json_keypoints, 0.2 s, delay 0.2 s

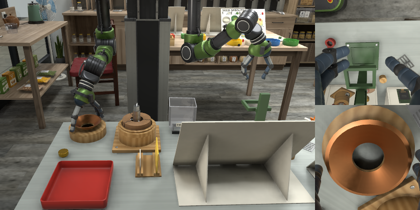R 403 -269 801, 1 0 -100, -80 60 0, 126, tips 0 -80 143, 12 78 144, -12 78 144. L 345 453 983, 0 0 -100, 13 99 0, 55, tips 0 37 145, 12 -35 146, -12 -36 146. Base. Camera 1419 -36 1356, -90 6 -43, 6 100 1
{"right": {"points": [401.9, -269.2, 920.6, 460.7, -313.1, 800.8, 344.4, -224.8, 800.4], "thumb": [0.0, -79.8, 143.0], "index": [11.5, 78.3, 144.2], "middle": [-11.5, 77.7, 144.1]}, "left": {"points": [344.7, 453.0, 1102.6, 349.5, 490.5, 982.7, 339.9, 416.0, 982.6], "thumb": [0.0, 36.8, 145.3], "index": [11.5, -35.4, 146.5], "middle": [-11.5, -35.5, 146.5]}, "base": [0.0, 0.0, 0.000]}

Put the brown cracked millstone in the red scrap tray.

{"right": {"points": [401.2, -269.9, 932.6, 460.0, -313.8, 812.8, 343.6, -225.4, 812.4], "thumb": [0.0, -81.6, 142.1], "index": [11.5, 79.9, 143.5], "middle": [-11.5, 80.7, 143.1]}, "left": {"points": [344.5, 453.0, 1102.7, 349.3, 490.7, 982.8, 339.8, 415.8, 982.6], "thumb": [0.0, 37.0, 145.3], "index": [11.5, -35.8, 146.3], "middle": [-11.5, -35.1, 146.5]}}
